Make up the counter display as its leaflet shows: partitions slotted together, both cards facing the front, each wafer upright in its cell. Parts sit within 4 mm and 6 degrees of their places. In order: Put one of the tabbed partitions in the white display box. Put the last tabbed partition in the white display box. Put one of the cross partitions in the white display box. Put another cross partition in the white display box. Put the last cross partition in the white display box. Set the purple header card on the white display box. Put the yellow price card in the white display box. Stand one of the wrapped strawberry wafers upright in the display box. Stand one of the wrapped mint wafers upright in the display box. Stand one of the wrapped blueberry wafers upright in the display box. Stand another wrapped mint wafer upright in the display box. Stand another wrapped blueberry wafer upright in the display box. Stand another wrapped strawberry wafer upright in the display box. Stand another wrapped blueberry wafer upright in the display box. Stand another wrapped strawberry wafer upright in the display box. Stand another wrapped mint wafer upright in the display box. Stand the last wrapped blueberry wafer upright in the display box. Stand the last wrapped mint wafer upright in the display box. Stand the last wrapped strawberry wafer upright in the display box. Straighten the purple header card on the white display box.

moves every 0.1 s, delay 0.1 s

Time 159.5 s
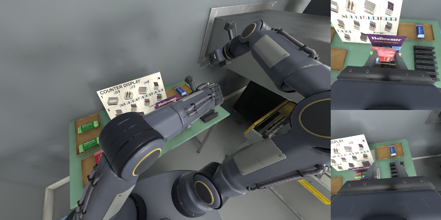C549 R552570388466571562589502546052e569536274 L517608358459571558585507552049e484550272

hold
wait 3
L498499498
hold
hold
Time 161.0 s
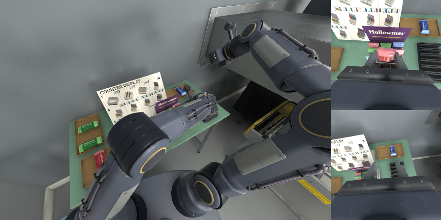C549 R552570388466571562589502546052e569536274 L516620358459570558585508552049e486552273

hold
hold
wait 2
L500507500
L500515501501499499500
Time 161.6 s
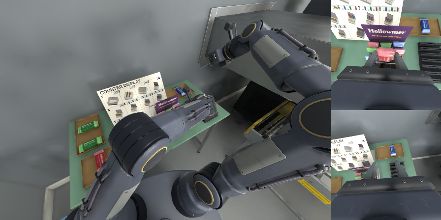C549 R552570388466571562589502546052e569536274 L516622358459571558585508552049e487552274

L499518500
L499516499500500500500
L499518498
L499520498
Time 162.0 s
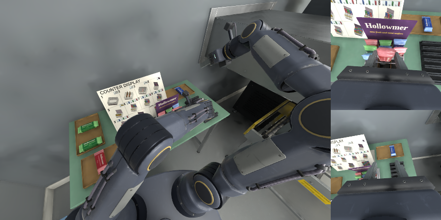C549 R552570388466571562589502546052e569536274 L516629359459570558585507552049e489555275

L499519498501499499500
L498517498501498498500
L498516498501497498500
L498514498502497498500
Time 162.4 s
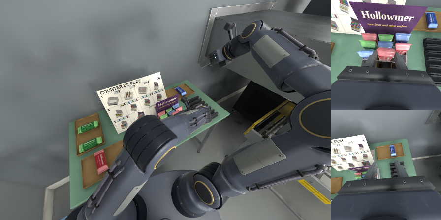C549 R552570388466571562589502546052e569536274 L516638359459571557584506554049e492557276

L499512498502498498500
L499508498501498499500
L499504498
hold
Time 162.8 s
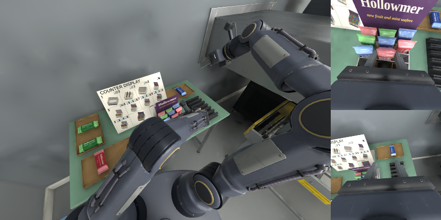C549 R552570388466571562589502546052e569536274 L515643358458570557582503557049e494560277

hold
L499499499500500500510
L499499499500500500503
R501499497
R510499493
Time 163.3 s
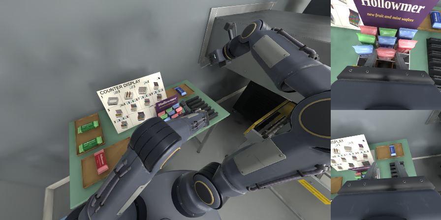C549 R552570388466571562589502546052e569536274 L515643358458570557582503557056e494560277

R521499489 L499497498
R531498485 L500489498
R534499483 L500481499
R529499485 L499477499
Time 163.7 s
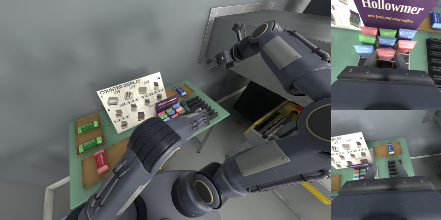C549 R561570384466571562589502546052e571537270 L515642358458570557582503557052e494559276

R520499490 L499476499
R509499495 L499477499
L497480499500500499504
L491487497499499497500
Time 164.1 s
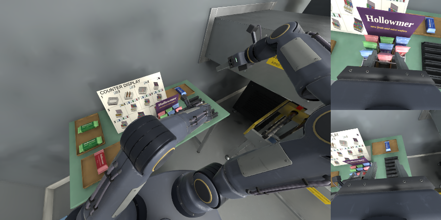C549 R570570380466570562589502546052e571537268 L515632358458570557582503557052e490555275

R499498498 L482496494499498496500
L468500489498496492500
R499499498 L456502485496494488500
L449504484495493485500
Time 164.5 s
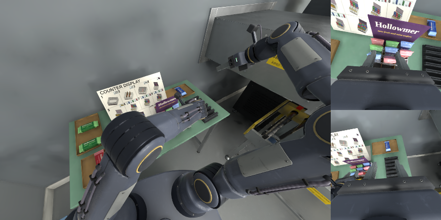C549 R570570380466571562589502546052e571537268 L507629356462575554580498560056e482549273

L446505483495492484500
L445506482494491484500e446482493
L446506482493490485500e446487493
L445507482493489484500
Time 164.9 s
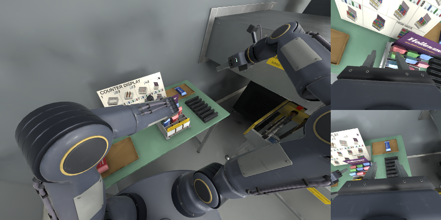C549 R570570380466571562589502546052e572537268 L484631349475586544570485570056e460539269

L444507481493488484500
L444507481492487484500
L445507482491486484500
L446508483491485483500
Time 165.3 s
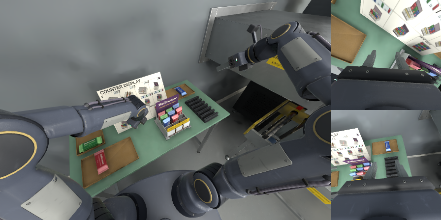C549 R571570380466571562589502546052e572537268 L460635342490595531552478583056e438536264

L447508482492484483500
L445509482492483483500
L447509483492482483500
L446511484493480482500
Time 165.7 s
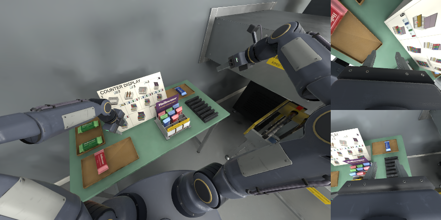C549 R571570380466571562589502546052e572537268 L436639334510598518524480595056e422537259

L446512485495479481500
L447513486497479480500
L447513486498479480500
L447514487499481481500
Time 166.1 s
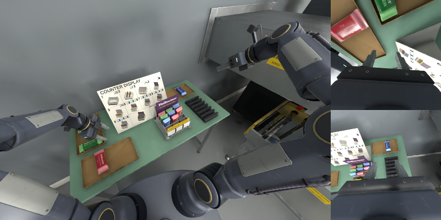C549 R571570380466571562589502546052e572537268 L413644328533593517489486598056e412541259

L448514487501483481500
L449513487501484482500
L453511488501487484500
L463508490501490488500
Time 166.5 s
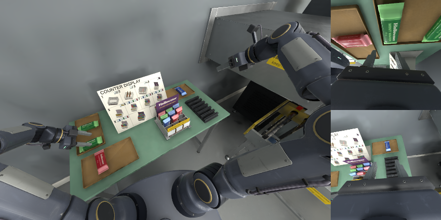C549 R571570380466571562589502546052e572537268 L390650323553580529459494591056e398550263

L474506493501493492500
L484504495501496495500
L491502497500498497500
L496500498
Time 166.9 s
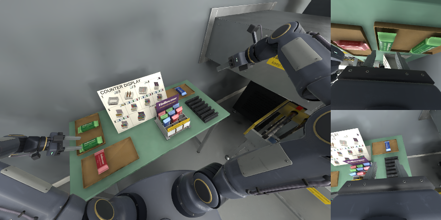C549 R571569380466571562589502546052e572537268 L377653320560571536449500586056e389559265

hold
hold
hold
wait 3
R501500499 L502499500
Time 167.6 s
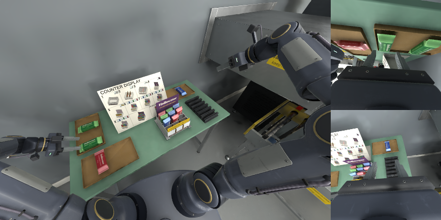C549 R571569380466571562589502546052e572537268 L376653320561571536448501585056e388559265

hold
hold
hold
R501499499 L501507498
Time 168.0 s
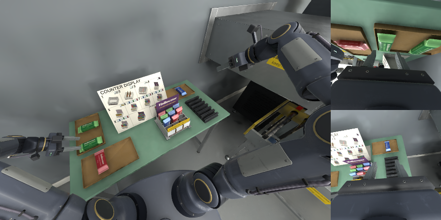C549 R571570380466571562589502546052e572537268 L376653320561571536448501585056e389559265

L502514498
L502517498
L502517498501501500500
L501513499
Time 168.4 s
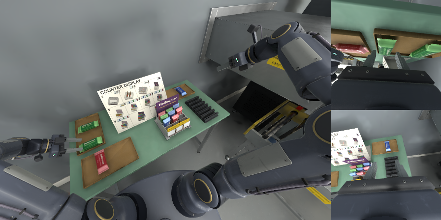C549 R571570380466571562589502546052e572537268 L377658319561571536448501586056e387562266

L500510499
L500505500
L500502502
L500505502
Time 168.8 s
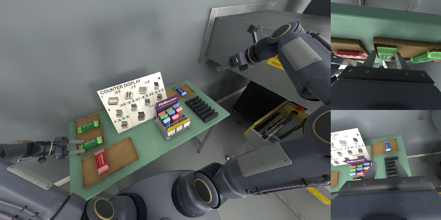C549 R571570380466571562589502546052e572537268 L377663319561570536449500586056e385564267

L500508500500500500486
L500507499
hold
hold
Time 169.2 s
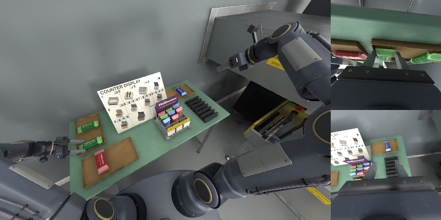C549 R571570380466571562589502546052e572537268 L377664320562570536449501586056e384566269

hold
hold
L499503500
L499490500501499503490
L501476500
